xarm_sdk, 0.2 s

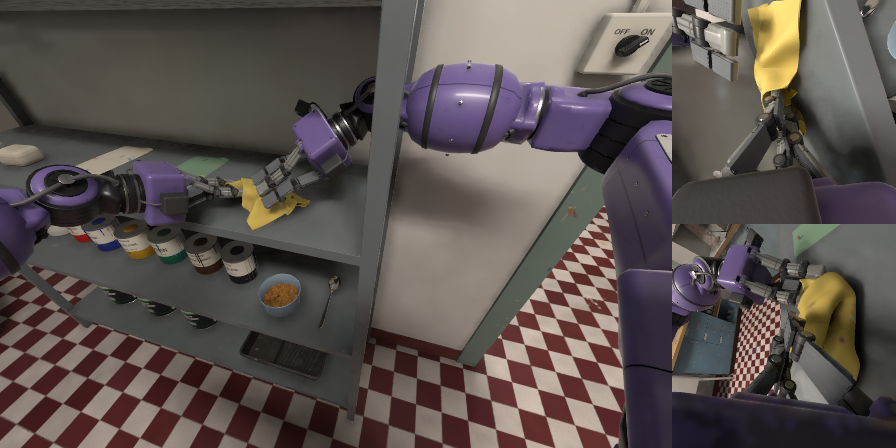R 640 -125 986, 23 81 -54, 36 -59 -73, 0. L 729 -77 951, 29 -89 -36, -11 34 -93, 0. Camera 214 -42 1231, 68 -38 -62, -48 -87 0
right.set_servo_cartesian([639.8, -124.9, 986.2, -126.5, -25.0, 1.6])
right.set_gripper_position(0)
left.set_servo_cartesian([729.1, -77.1, 950.9, -111.2, 0.1, -162.1])
left.set_gripper_position(0)

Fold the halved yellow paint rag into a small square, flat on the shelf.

right.set_servo_cartesian([646.3, -109.1, 973.2, -127.1, -24.8, 1.3])
left.set_servo_cartesian([729.3, -76.9, 950.9, -111.1, 0.1, -162.1])
left.set_gripper_position(2)
